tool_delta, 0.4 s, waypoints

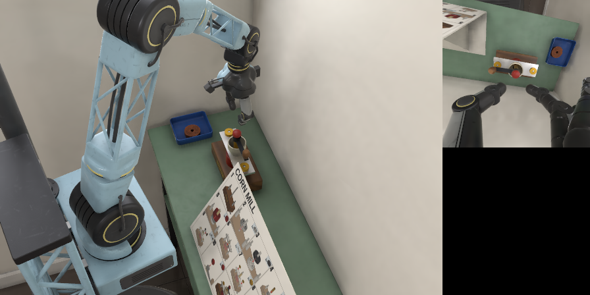R 40 1199 1137, 0 100 1, -42 -1 91, 39, tips 0 -32 176, 30 125 157, 0 30 178, -30 125 157. Camera 1482, 0 77 64, 100 1 0

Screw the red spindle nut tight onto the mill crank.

done
